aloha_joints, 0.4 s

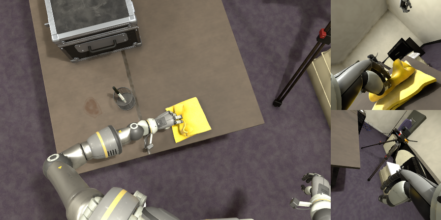R joints 121 84 -81 132 -120 66 -127, 630 -306 254, 0 0 -100, 100 0 0, 11, tips 12 28 105, 20 51 105, 5 51 105, -8 34 55, -18 33 50. L joints 38 52 -33 107 -20 5 61, 639 171 39, 49 -40 -77, -60 49 -63, 1, tips 13 -36 102, 20 -50 106, 4 -48 105, -9 -36 47, -18 -35 43. Torso joints 82. Camera 451 115 1181, 17 11 -98, 50 -87 -1
[0.662, 0.916, -0.581, 1.869, -0.353, 0.081, 1.058, 0.01, 0.013, -0.036, 0.102, 0.020, -0.050, 0.106, 0.004, -0.048, 0.105, -0.009, -0.036, 0.047, -0.018, -0.035, 0.043, 2.103, 1.475, -1.411, 2.298, -2.096, 1.146, -2.212, 0.14, 0.012, 0.028, 0.105, 0.020, 0.051, 0.105, 0.005, 0.051, 0.105, -0.008, 0.034, 0.055, -0.018, 0.033, 0.050, 0.082]

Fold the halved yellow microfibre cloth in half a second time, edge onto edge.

[0.641, 0.904, -0.557, 1.862, -0.355, 0.100, 1.050, 0.00, 0.016, -0.058, 0.090, 0.017, -0.035, 0.099, 0.004, -0.034, 0.097, -0.009, -0.036, 0.046, -0.018, -0.034, 0.043, 2.103, 1.475, -1.412, 2.298, -2.097, 1.146, -2.211, 0.14, 0.012, 0.027, 0.105, 0.020, 0.051, 0.105, 0.005, 0.051, 0.105, -0.008, 0.034, 0.055, -0.018, 0.032, 0.050, 0.082]
